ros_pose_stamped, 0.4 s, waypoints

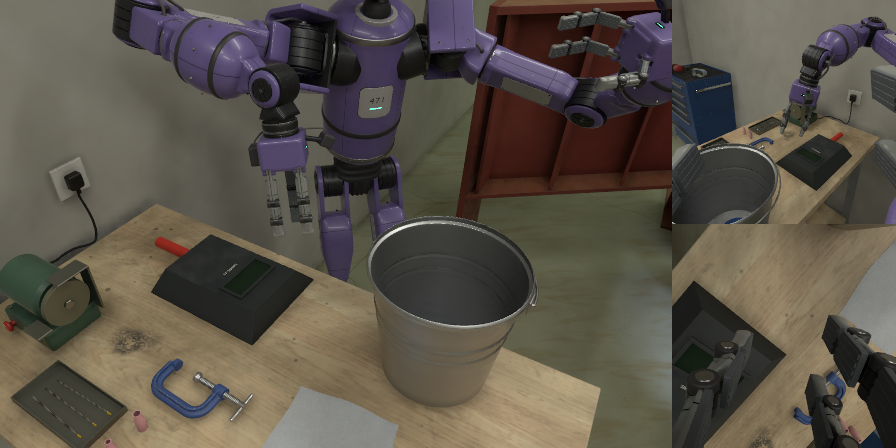R 473 -284 258, 25 4 -97, 94 -24 23, 53. L 523 199 534, -3 -100 -8, -97 1 23, 128. Camera 1252 -380 833, -78 18 -60, 23 97 -1
right_pose: {position: {x: 0.4733, y: -0.2844, z: 0.2582}, orientation: {x: 0.779, y: 0.614, z: 0.109, w: 0.061}}
right_gripper: {position: 0.0532}
left_pose: {position: {x: 0.5234, y: 0.1993, z: 0.5341}, orientation: {x: 0.570, y: -0.464, z: 0.414, w: 0.537}}
left_gripper: {position: 0.1280}

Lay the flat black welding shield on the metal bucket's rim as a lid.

right_pose: {position: {x: 0.4134, y: -0.3756, z: 0.1713}, orientation: {x: 0.839, y: 0.536, z: 0.087, w: -0.013}}
left_pose: {position: {x: 0.5230, y: 0.1990, z: 0.5352}, orientation: {x: 0.569, y: -0.464, z: 0.415, w: 0.537}}
